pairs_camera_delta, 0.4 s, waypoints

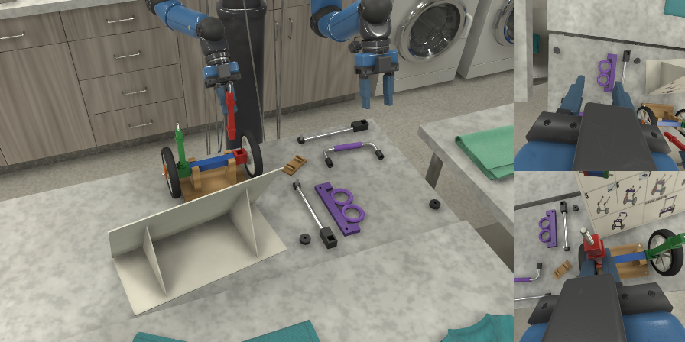R -75 -170 1378, 23 97 -1, -94 22 -25, 15. L 300 -173 1248, 10 94 31, -96 17 -20, 50. Base. Camera 1062, 0 -73 -68

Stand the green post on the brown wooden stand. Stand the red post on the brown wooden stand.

R: position x=+22 y=+20 z=+15 rotation rx=+0.0 ry=+0.0 rz=-0.2 grip=-8 | L: position x=+0 y=+0 z=+0 | base forward=+0 left=+0 turn_left=+0.0
